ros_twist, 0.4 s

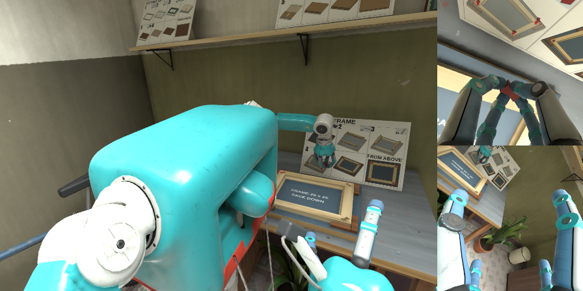R 329 -109 356, 19 95 -24, 98 -17 7, 126, tips 0 -73 123, 72 0 123, 0 72 123, -72 0 123. L 202 629 109, 6 28 -96, 30 91 28, 3, tips 0 9 123, 16 0 123, 0 -8 123, -16 0 123. Base. Camera 290 -379 620, -50 78 -39, 86 51 -8

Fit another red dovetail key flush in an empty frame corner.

right_twist: {linear: {x: 0.001, y: 0.000, z: 0.000}, angular: {x: 0.00, y: 0.00, z: 0.00}}
right_gripper: {position: 0.126}
right_thumb: {thumb_x: 0.000, thumb_y: 0.000, thumb_z: 0.000}
right_index: {index_x: 0.000, index_y: 0.000, index_z: 0.000}
right_middle: {middle_x: 0.000, middle_y: 0.000, middle_z: 0.000}
right_ring: {ring_x: 0.000, ring_y: 0.000, ring_z: 0.000}
left_twist: {linear: {x: 0.204, y: -0.072, z: -0.051}, angular: {x: 0.17, y: 0.23, z: -0.87}}
left_gripper: {position: 0.000}
left_thumb: {thumb_x: 0.000, thumb_y: 0.000, thumb_z: 0.000}
left_index: {index_x: 0.000, index_y: 0.000, index_z: 0.000}
left_middle: {middle_x: 0.000, middle_y: 0.000, middle_z: 0.000}
left_ring: {ring_x: 0.000, ring_y: 0.000, ring_z: 0.000}
cmd_vel: {linear: {x: 0.000, y: 0.000}, angular: {z: 0.000}}
